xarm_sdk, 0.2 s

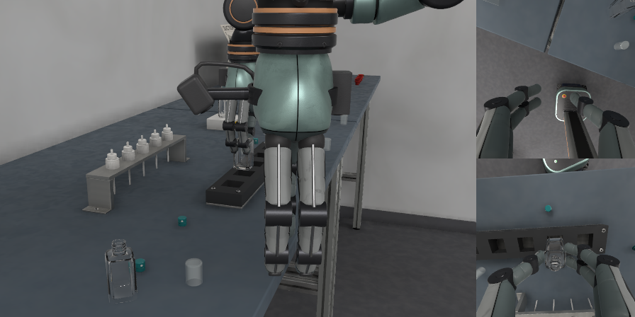R 582 -282 935, 0 0 -100, 31 95 0, 27, tips 0 -23 145, 12 21 146, -12 21 146. L 544 238 991, 0 0 -100, 0 -100 0, 44, tips 0 31 146, 12 -30 147, -12 -30 147. Base. Camera 577 606 1164, 2 -96 -28, -100 -2 0
right.set_servo_cartesian([582.1, -281.8, 935.2, -179.8, 0.0, 162.1])
right.set_gripper_position(182)
right.move_thumb(0.0, -23.1, 144.9)
right.move_index(11.5, 21.0, 146.1)
right.move_middle(-11.5, 20.8, 146.1)
left.set_servo_cartesian([543.5, 238.0, 990.7, -179.9, 0.1, 0.0])
left.set_gripper_position(297)
left.move_thumb(0.0, 31.1, 145.5)
left.move_index(11.5, -30.0, 146.5)
left.move_middle(-11.5, -30.0, 146.5)
base.move(0.0, 0.0, 0.0)

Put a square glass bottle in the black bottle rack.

right.set_servo_cartesian([582.3, -281.1, 929.9, -179.8, 0.0, 162.1])
right.set_gripper_position(83)
right.move_thumb(0.0, -10.3, 140.9)
right.move_index(11.5, 11.9, 143.0)
right.move_middle(-11.5, 11.7, 142.9)
left.set_servo_cartesian([543.4, 238.0, 990.8, -179.9, 0.1, 0.0])
left.set_gripper_position(299)
left.move_thumb(0.0, 31.4, 145.6)
left.move_index(11.5, -30.4, 146.6)
left.move_middle(-11.5, -30.4, 146.6)
